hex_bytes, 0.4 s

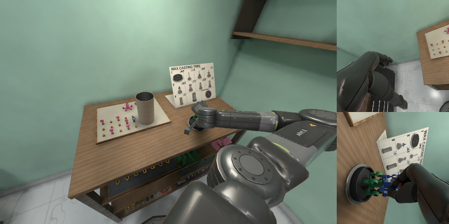R 219 412 486, 58 69 43, -47 -14 87, 0, tips 14 42 124, 16 53 126, 7 45 63, -10 43 56, -22 42 51. L -282 19 90, 0 100 -1, 75 0 -66, 96, tips 15 12 123, 21 -106 124, 4 -106 125, -13 -107 122, -28 -104 102. Head -49 37. Camera 529, 4 64 77, 100 -6 0

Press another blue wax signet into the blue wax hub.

8347EB83174D827749FE68008008008008008008007FA80F8008008007FD7F180E7FB8047FF800800800000800800800800800800800800800800800800800800800800800
